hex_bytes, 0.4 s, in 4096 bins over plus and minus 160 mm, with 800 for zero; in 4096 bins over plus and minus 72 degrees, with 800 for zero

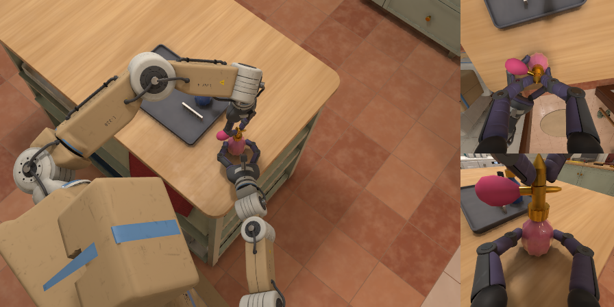R 84 1259 590, -13 33 93, 99 1 14, 46, tips 0 -32 146, 0 32 146. L 82 1170 596, -1 100 -2, 76 2 65, 9, tips 0 13 145, 0 -13 146. Base. Camera 1298, 5 91 41, 100 -5 0

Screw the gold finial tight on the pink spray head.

800800800800800800C008008008008008008008017FC7F5802805D0BFFF800800800800800800800800800
